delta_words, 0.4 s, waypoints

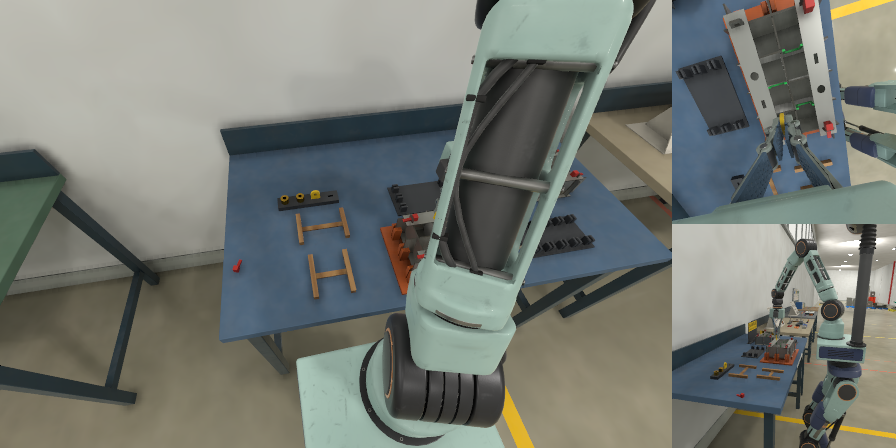R 266 559 450, 0 100 0, 18 0 -98, 5. Base. Camera 728, 0 81 59, 100 0 0

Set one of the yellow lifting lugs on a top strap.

R right 87 down 13 near 58 tipaway 0 close 5 B500500500
